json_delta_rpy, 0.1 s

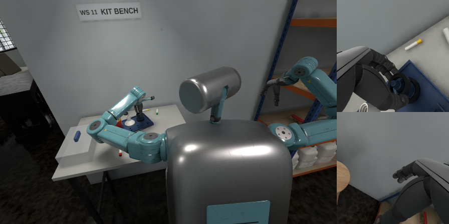R 415 -386 223, 0 0 -100, 100 0 0, 96, tips 15 -12 123, 21 106 124, 4 106 125. L 611 353 62, 0 -1 -100, -91 -42 1, 42, tips 15 -17 124, 24 -75 125, 7 -74 125. Base. Camera -272 187 616, 85 -3 -53, -6 -100 -4

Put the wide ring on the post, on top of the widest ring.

{"left": {"position": {"x": 0.4, "y": 0.3, "z": -2.5}, "rotation": {"roll": 0.3, "pitch": -0.1, "yaw": -0.1}, "grip": 0.29}}
